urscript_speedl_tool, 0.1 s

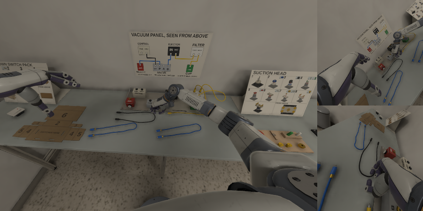R -9 579 481, -2 100 -9, -99 0 16, 8, tips 17 30 105, 18 62 107, 6 43 73, -10 41 65, -21 40 59. L -309 239 266, 16 94 31, -42 34 -84, 96, tips 15 12 123, 21 -106 124, 4 -106 125, -13 -107 122, -28 -104 102. Base. Head -13 46. Camera 616, 0 72 70, 100 0 0

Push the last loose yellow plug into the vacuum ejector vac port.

speedl(in_tool([-0.012, -0.022, -0.017, -0.03, 0.04, 0.39]), a=5) # right
rq_move(224) # right
set_thumb([0.000, 0.000, 0.000]) # right
set_index([0.000, 0.000, 0.000]) # right
set_middle([0.000, 0.000, 0.000]) # right
set_ring([0.000, 0.000, 0.000]) # right
set_little([0.000, 0.000, 0.000]) # right
speedl(in_tool([0.000, 0.000, 0.000, 0.00, 0.00, 0.00]), a=5) # left
rq_move(0) # left
set_thumb([0.000, 0.000, 0.000]) # left
set_index([0.000, 0.000, 0.000]) # left
set_middle([0.000, 0.000, 0.000]) # left
set_ring([0.000, 0.000, 0.000]) # left
set_little([0.000, 0.000, 0.000]) # left
set_base([0.000, 0.000, 0.00])
set_head([0.00, 0.00])
